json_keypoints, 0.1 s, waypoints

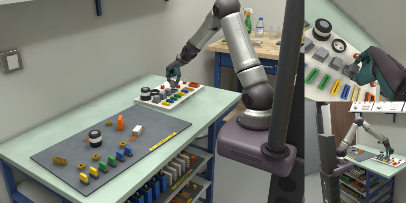R 577 -225 72, 0 0 -100, 100 1 0, 11, tips 15 29 124, 15 65 125, 6 45 62, -10 43 56, -22 42 51. Base. Camera -256 1037 654, 56 -72 -41, -80 -60 -4
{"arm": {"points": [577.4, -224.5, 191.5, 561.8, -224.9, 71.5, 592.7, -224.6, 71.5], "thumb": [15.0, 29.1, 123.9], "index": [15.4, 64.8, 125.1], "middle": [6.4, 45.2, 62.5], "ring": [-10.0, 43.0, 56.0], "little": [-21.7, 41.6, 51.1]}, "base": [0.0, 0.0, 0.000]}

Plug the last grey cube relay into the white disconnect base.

{"arm": {"points": [576.8, -225.3, 185.8, 567.2, -225.0, 65.8, 587.2, -224.8, 65.9], "thumb": [16.3, 42.8, 120.0], "index": [17.3, 51.9, 121.5], "middle": [6.5, 44.4, 63.3], "ring": [-10.2, 43.2, 55.8], "little": [-21.0, 40.7, 51.8]}, "base": [0.5, 0.0, 0.001]}
